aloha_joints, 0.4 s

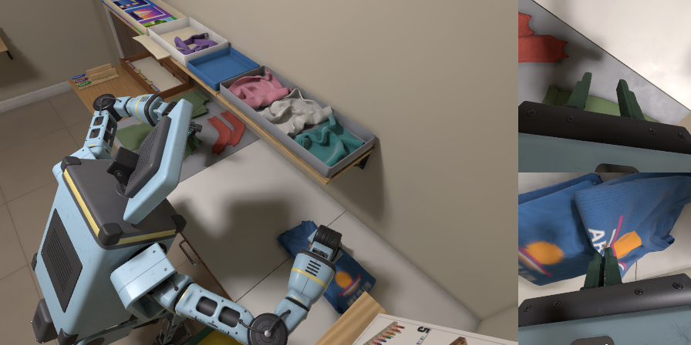R joints 130 70 -86 90 91 -79 20, 588 -455 849, 30 10 -95, -2 99 10, 4. L joints 139 61 -90 120 95 -84 -10, 493 252 881, 21 -14 -97, -92 -35 -15, 40. Torso joints 259. Base. Camera 77 -658 1831, 44 49 -75, 77 -64 3
[2.431, 1.066, -1.564, 2.097, 1.663, -1.466, -0.182, 0.36, 2.269, 1.222, -1.509, 1.579, 1.584, -1.375, 0.355, 0.04, 0.259, 0.000, 0.000, 0.000]

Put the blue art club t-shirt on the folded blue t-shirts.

[2.432, 1.066, -1.564, 2.097, 1.663, -1.467, -0.182, 0.36, 2.259, 1.227, -1.498, 1.490, 1.583, -1.401, 0.262, 0.02, 0.259, 0.000, 0.000, 0.000]
